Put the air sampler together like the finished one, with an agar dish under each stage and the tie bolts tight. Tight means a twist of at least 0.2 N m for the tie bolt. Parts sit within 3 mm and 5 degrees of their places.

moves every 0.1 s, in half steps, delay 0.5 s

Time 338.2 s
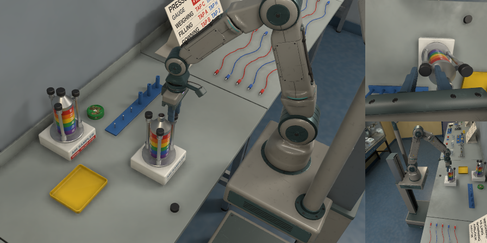C545 R512758505499600498461498408035e570635486

R500502500500500500495
R502504500e500502510
R502504500
R500504502
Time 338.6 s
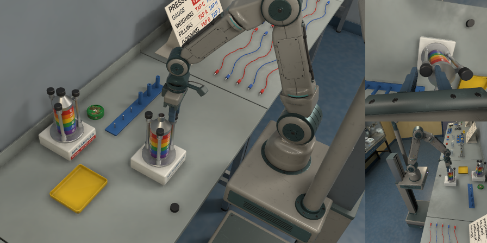C545 R512758505498600498467498406035e571635491

hold
hold
R500500500500500500491
hold
hold
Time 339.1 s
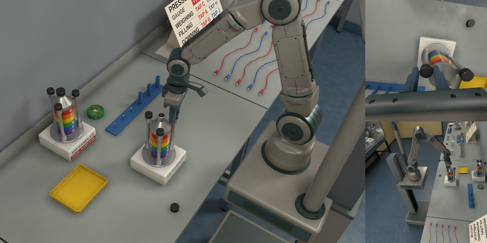C545 R512759505498600498467497406030e571635492

hold
R500500500500504500500
R500500500500520500500
R500500500500542500500
